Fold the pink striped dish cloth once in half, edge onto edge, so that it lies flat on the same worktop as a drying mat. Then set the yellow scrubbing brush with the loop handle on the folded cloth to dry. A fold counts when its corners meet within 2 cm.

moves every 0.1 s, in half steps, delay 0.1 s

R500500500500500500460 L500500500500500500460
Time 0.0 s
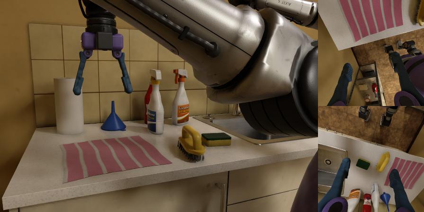C510 R560504430500600500406500465100e637470432 L468517387500600500594500534100e467467307

R491510497499508502460 L494506500500490500460
R475526493498522506460 L485518499500476500460
R465536491495530507460 L480524501500468500500
R464538493495532509467 L480524503500464500500
R464536493495532509500 L482524502500464500500
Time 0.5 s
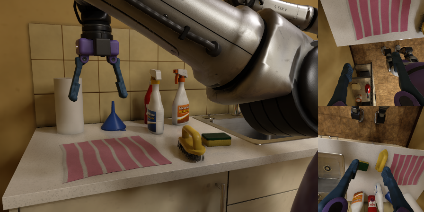C510 R553511429495600498401494485052e634473433 L465521387500600500584500554100e466468307

R465534491493532508500 L482524502500464500500
R463534490493532508500 L480524501500466500460
R463534490493532506500 L480524501500466500469
R465536491493532506500 L481526499500464500500
R465536491493532508500 L479526499500464500500
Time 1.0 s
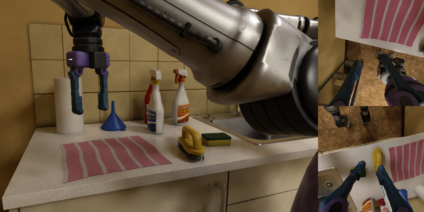C510 R543521426487599494402488517030e629478433 L459528388501600500561500579031e466469308

R465536491491532507500 L478524501502466501500
R465534491492532505500 L478524501499466502500
R465534491492532505500 L478524501500464500500
R465534491491532507500 L480524501500464500500
R465534491489532507500 L480526501500466500500
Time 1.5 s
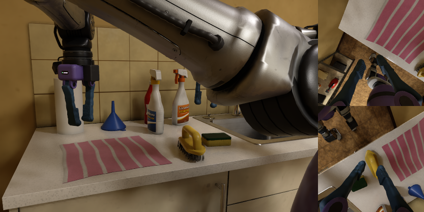C510 R533531423479597491413486547030e624484433 L454535388501600500531500595030e465470309

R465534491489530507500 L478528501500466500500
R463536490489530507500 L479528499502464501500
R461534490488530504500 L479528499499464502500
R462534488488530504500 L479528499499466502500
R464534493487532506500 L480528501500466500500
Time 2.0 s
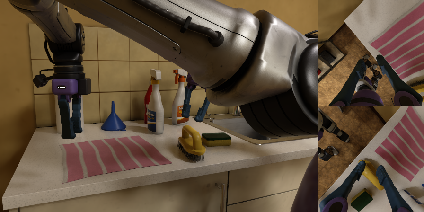C510 R523540421472595487431489572030e618490431 L448543387500600499497501600030e465471311

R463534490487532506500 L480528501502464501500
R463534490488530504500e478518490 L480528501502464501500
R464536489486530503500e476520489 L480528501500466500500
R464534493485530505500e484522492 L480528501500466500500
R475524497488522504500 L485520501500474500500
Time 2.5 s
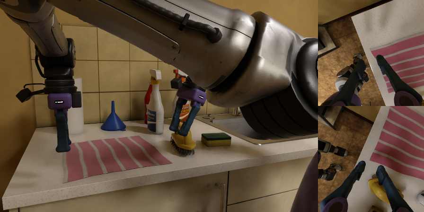C510 R513550418464592484456498590030e612496428 L442551388500600500464500593030e464472314

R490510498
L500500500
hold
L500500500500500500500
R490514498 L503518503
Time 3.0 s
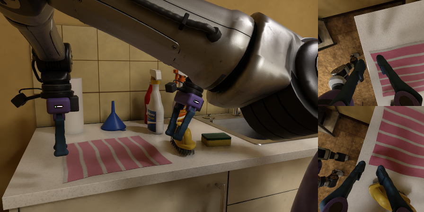C510 R511551418463591483459500591030e612497428 L441552388500600500459500591030e464473315

R474538497499500502500 L505542508
R463554497499500504500 L507556511
R465554497499500504500 L505556508
R475546499 L505548504
R485538499501500503500 L506540502
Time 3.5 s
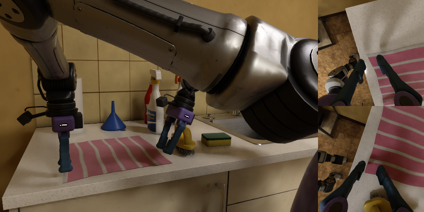C510 R503564417461590482459500591030e604506423 L443565390500600500459500591030e462476320

R492534499 L504536501
R496530499499500502500 L500532500
R498522499 L498522499
hold
hold
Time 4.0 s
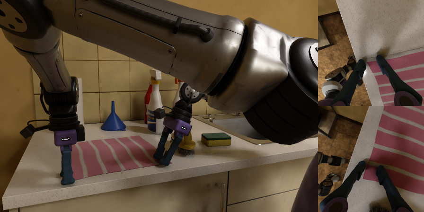C510 R502570417460590482459500591030e603510422 L443570390500600501459499591030e461478322

R499506502501500498494 L499510497498500499494
hold
hold
hold
hold
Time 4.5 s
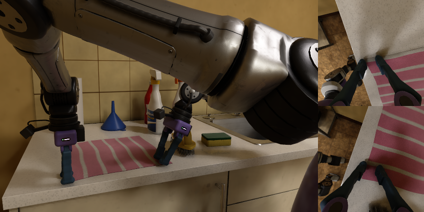C510 R502570417460590483459499591024e603510422 L443571390499600501459499591024e461478321

hold
R500504500498500499490 L501510498498500499490
hold
R500504500
L500510496
hold
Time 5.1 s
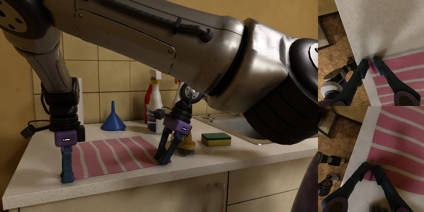C510 R502570417460590482459500591014e604510422 L443571390499600501459499591014e461478322

L500508496
hold
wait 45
R500504500500500500493 L500508496498500499493
R500504500500500500493 L500508496498500499493
R500504500501500498493 L500508496499500497493
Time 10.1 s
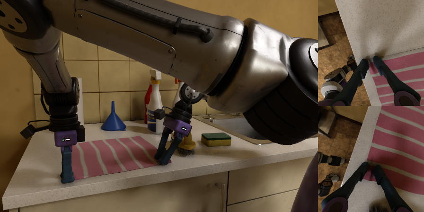C510 R502570417459590482459499591014e604510422 L443571390499600501460499591014e461478321

R500504500499500497494 L499508497499500497495
hold
R500502500500500500495
hold
hold
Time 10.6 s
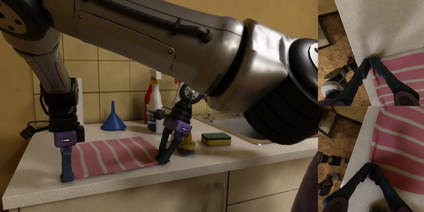C510 R502570417460590482459500591002e603510422 L443571390500600501460499591003e461478321

hold
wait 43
R497470501500500504500 L498474499
R496436500500502511500 L499440502
R500418496 L504416501500500500495
R504414489498502506500 L506410496
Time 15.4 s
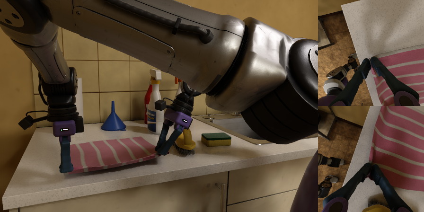C510 R502559417455588483460497592002e606504425 L444560390500600501460499591002e463475318

R508412484497502501500 L506408489497502501500
R513408481499502497500 L510406485498504499500
R515406476498502495500 L511402481498504499500
R516404474498502493500 L510404478e519468473
R516406474498502493500 L509406482498502499500
